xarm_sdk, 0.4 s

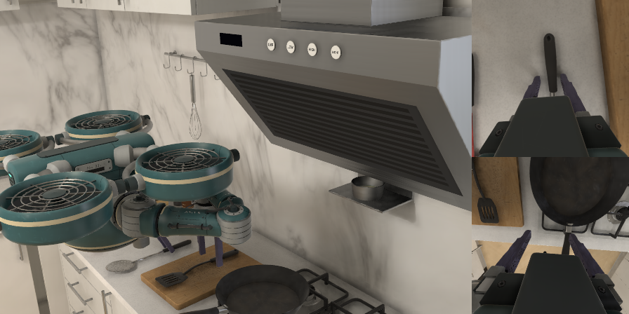R 238 -161 223, 0 0 -100, 0 -100 0, 80. L 346 329 16, 44 0 -90, 1 -100 0, 42. Camera -482 -1370 1000, 53 78 -32, 81 -58 -5
right.set_servo_cartesian([238.4, -160.9, 223.4, 180.0, 0.0, 0.0])
right.set_gripper_position(850)
left.set_servo_cartesian([345.7, 329.0, 15.9, 179.9, -26.1, 0.4])
left.set_gripper_position(448)

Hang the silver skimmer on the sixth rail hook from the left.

right.set_servo_cartesian([238.6, -160.9, 223.7, 180.0, 0.0, 0.0])
left.set_servo_cartesian([345.6, 328.8, 14.2, 179.9, -26.2, 0.4])
left.set_gripper_position(479)
